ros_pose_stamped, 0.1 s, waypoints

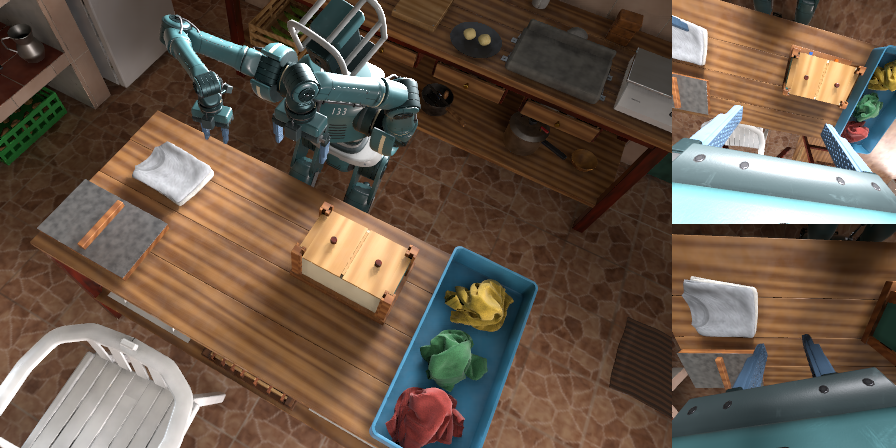R 317 -262 321, 8 2 -100, -25 97 0, 50. L 405 98 610, 0 0 -100, 0 100 0, 110. Base. Camera 1025 468 1548, -45 -18 -88, -48 88 6
right_pose: {position: {x: 0.3165, y: -0.2621, z: 0.3213}, orientation: {x: -0.128, y: 0.991, z: 0.006, w: 0.041}}
right_gripper: {position: 0.0498}
left_pose: {position: {x: 0.4051, y: 0.0977, z: 0.6103}, orientation: {x: 0.000, y: 1.000, z: 0.000, w: 0.001}}
left_gripper: {position: 0.1100}
base: {forward: 0.0000, left: 0.0000, turn_left: 0.000}

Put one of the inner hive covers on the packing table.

right_pose: {position: {x: 0.3166, y: -0.2622, z: 0.3212}, orientation: {x: -0.128, y: 0.991, z: 0.006, w: 0.041}}
left_pose: {position: {x: 0.4045, y: 0.0974, z: 0.6107}, orientation: {x: 0.000, y: 1.000, z: 0.000, w: 0.001}}
base: {forward: 0.0018, left: 0.0680, turn_left: 0.001}
